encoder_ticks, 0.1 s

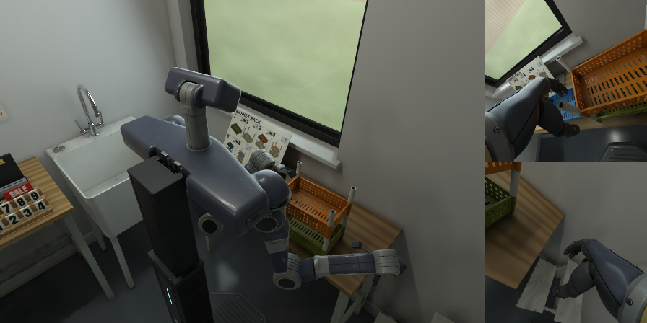R joints 51 18 4 91 28 -86 -51, 402 -482 132, 0 0 -100, 100 0 0, 76, tips 15 1 125, 24 92 126, 6 92 125, -10 40 66, -21 39 59. L joints -87 35 38 112 -61 -106 31, 368 -17 285, 3 2 -100, -95 -30 -3, 76, tips 15 -1 124, 23 -92 125, 6 -92 126, -10 -41 65, -22 -40 58. Torso joints 651. Base. Camera -365 -600 1138, 54 58 -62, 72 -70 -3
2631,2258,2089,3085,2372,1064,1472,76,15,1,125,24,92,126,6,92,125,-10,40,66,-21,39,59,1058,2451,2481,3326,1355,837,2401,76,15,-1,124,23,-92,125,6,-92,126,-10,-41,65,-22,-40,58,651,0,0,2048

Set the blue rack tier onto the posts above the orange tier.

2631,2258,2089,3085,2372,1064,1472,75,15,1,125,24,92,126,6,92,125,-10,41,67,-21,39,60,1061,2461,2475,3328,1346,830,2391,76,15,-1,124,23,-92,125,6,-93,125,-10,-41,65,-22,-40,59,651,0,0,2048
